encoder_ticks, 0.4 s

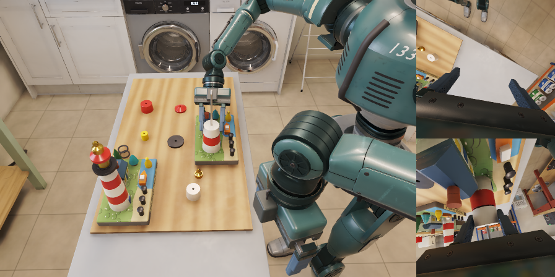R joints 51 74 -79 113 114 -32 -59, 405 -199 974, 25 72 -64, -94 34 1, 50. L joints 124 53 -117 111 -71 84 -128, 420 240 1149, 0 0 -100, 0 100 0, 110. Torso joints 504. Base. Camera 582 422 1595, -18 -67 -72, -96 27 -1
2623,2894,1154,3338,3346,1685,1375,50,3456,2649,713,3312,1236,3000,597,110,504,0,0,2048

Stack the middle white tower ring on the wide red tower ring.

2626,2893,1146,3337,3348,1690,1370,64,3457,2649,713,3312,1236,3000,597,110,504,0,0,2048
